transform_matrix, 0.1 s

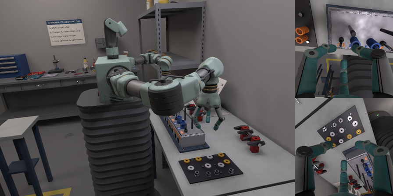R 390 -396 234, 0 0 -100, -50 87 0, 59, tips 0 -38 146, 32 19 146, -32 19 146. L 374 186 176, 0 0 -100, 57 -82 0, 41, tips 0 29 147, 25 -14 146, -24 -14 146. Base. Camera 34 -1056 625, 15 93 -34, 98 -18 -6
right matrix: -0.868 -0.497 0.001 0.390 -0.497 0.868 0.003 -0.396 -0.003 0.002 -1.000 0.234; gripper: 0.059; thumb: 0.000 -0.038 0.146; index: 0.032 0.019 0.146; middle: -0.032 0.019 0.146
left matrix: 0.818 0.575 0.001 0.374 0.575 -0.818 0.000 0.186 0.001 0.001 -1.000 0.176; gripper: 0.041; thumb: 0.000 0.029 0.147; index: 0.025 -0.014 0.146; middle: -0.024 -0.014 0.146
base: 0.000 0.000 0.000

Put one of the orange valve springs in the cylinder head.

right matrix: -0.868 -0.497 0.001 0.390 -0.497 0.868 0.001 -0.395 -0.002 0.000 -1.000 0.235; index: 0.033 0.019 0.147
left matrix: 0.742 0.670 0.001 0.372 0.670 -0.742 0.001 0.246 0.001 0.000 -1.000 0.168; index: 0.025 -0.014 0.147; middle: -0.024 -0.014 0.147
